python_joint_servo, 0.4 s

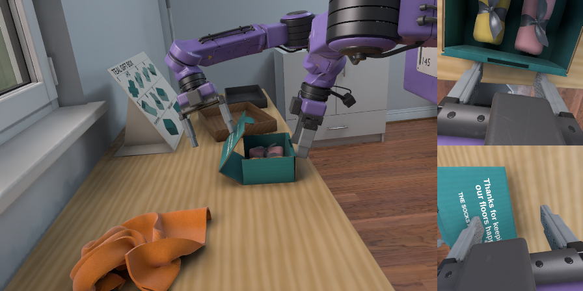R joints 89 21 85 50 -27 -108 -23, 604 -119 877, -26 36 -90, 95 -5 -30, 90. L joints 100 -1 73 101 53 88 -103, 394 -107 835, 29 -2 -96, -4 -100 0, 80. Torso joints 685. Base. Camera 535 733 1172, 6 -93 -35, -99 -3 -11
right.servo_j([1.548, 0.373, 1.487, 0.865, -0.469, -1.892, -0.394])
right.gripper.move(0.090)
left.servo_j([1.738, -0.014, 1.267, 1.769, 0.925, 1.534, -1.802])
left.gripper.move(0.080)
torso.move(0.685)
base.move(0.000, 0.000, 0.000)

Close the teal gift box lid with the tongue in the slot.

right.servo_j([1.523, 0.369, 1.472, 0.862, -0.381, -1.966, -0.338])
